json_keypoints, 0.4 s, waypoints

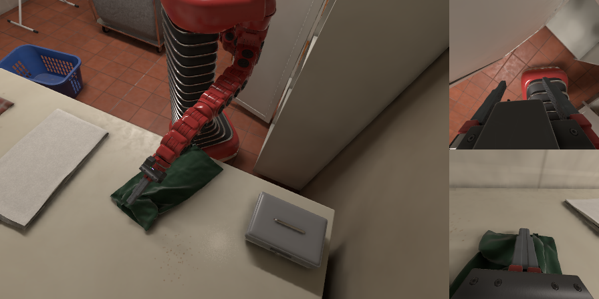R -549 -697 956, -78 -46 -42, -50 86 0, 0. L 406 169 697, 0 0 -100, 0 -100 0, 80. Camera -451 -1032 1750, 29 45 -84, 92 -38 12
{"right": {"points": [-454.8, -641.8, 1007.1, -543.6, -705.3, 956.3, -553.7, -688.0, 956.3]}, "left": {"points": [406.6, 168.6, 817.2, 406.4, 118.9, 697.1, 406.4, 218.9, 697.3]}}

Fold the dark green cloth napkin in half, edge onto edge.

{"right": {"points": [-454.9, -642.1, 961.6, -543.3, -706.9, 911.8, -553.6, -689.7, 911.8]}, "left": {"points": [406.6, 168.6, 817.2, 406.4, 118.7, 697.2, 406.4, 218.7, 697.3]}}
